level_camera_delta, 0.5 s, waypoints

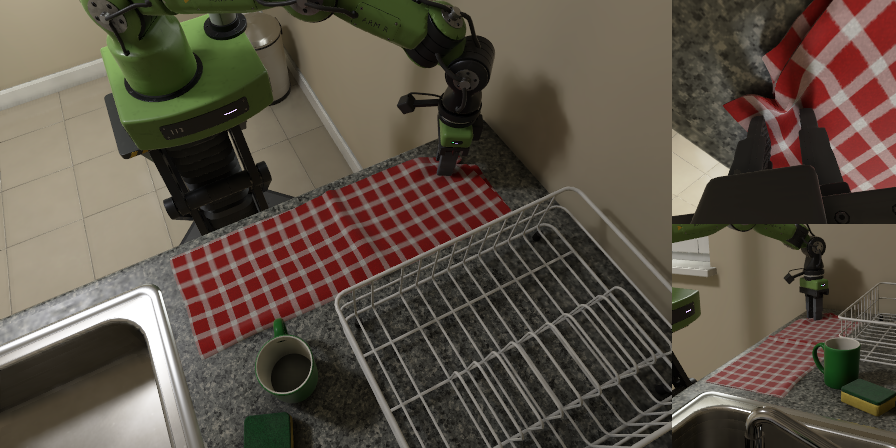R 179 670 516, 0 100 -4, -8 -4 -100, 26. Camera 1598, -4 87 50, 100 5 0

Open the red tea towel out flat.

R498502490500500500491
